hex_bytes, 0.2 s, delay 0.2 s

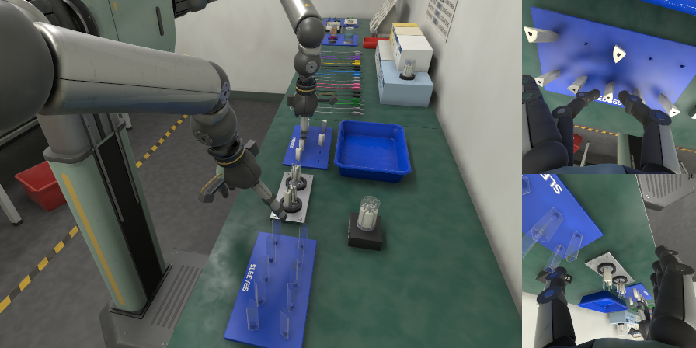R -28 464 562, 24 93 28, -75 0 66, 126, tips 0 -75 145, 23 74 147, 0 74 147, -23 74 147. L 122 519 953, 1 100 9, -11 9 -99, 26, tips 0 23 145, 23 -102 130, 0 -21 147, -23 -102 130. Base. Camera 568, -2 58 81, 100 3 0

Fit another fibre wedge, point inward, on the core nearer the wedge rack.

800800800800800800000800800800800800800800800800800800800800800800800800800DF58007C17FF800800800800835800800800800800800800
